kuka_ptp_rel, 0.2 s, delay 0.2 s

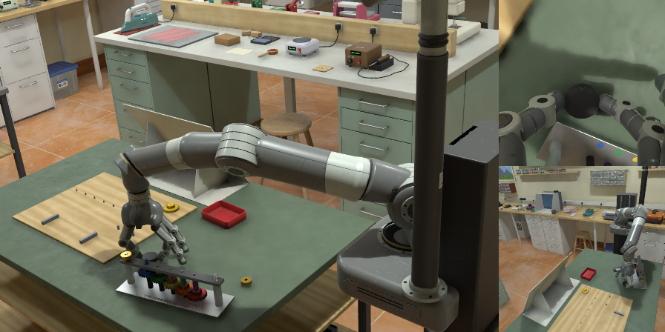R joints -41 67 -45 61 22 80 116, 730 241 35, 0 0 -100, -77 -64 0, 38, tips 0 -32 176, 30 95 177, 0 29 178, -30 95 176. Torso joints 782. Base. Camera -591 1182 1042, 63 -65 -43, -74 -66 -8

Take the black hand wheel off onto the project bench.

PTP_REL {A1 0.07, A2 0.00, A3 0.08, A4 0.11, A5 0.22, A6 -0.20, A7 -0.09}
GRIP(22.6)
